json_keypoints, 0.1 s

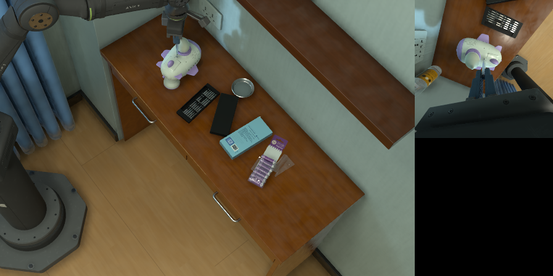R 370 -600 227, 0 0 -100, -100 1 0, 7. Camera -712 -754 1701, 45 1 -89, 11 -99 4
{"arm": {"points": [369.4, -599.7, 346.6, 383.3, -599.9, 226.6, 356.1, -599.6, 226.5]}}

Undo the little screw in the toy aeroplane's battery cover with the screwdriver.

{"arm": {"points": [369.2, -599.5, 344.6, 378.2, -594.7, 224.6, 360.2, -603.4, 224.6]}}
